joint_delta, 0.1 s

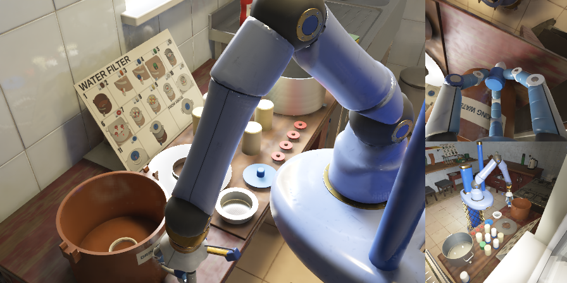R joints -70 39 3 118 -39 32 13, 251 350 83, 27 -13 -95, -5 99 -15, 31, tips 0 -23 146, 20 11 146, -21 12 146. Torso joints 584. Base. Camera -144 671 805, 54 -57 -62, -73 -68 -1

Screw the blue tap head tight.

R498501498498498502502485t500511495i485494494m514490493 B500500500
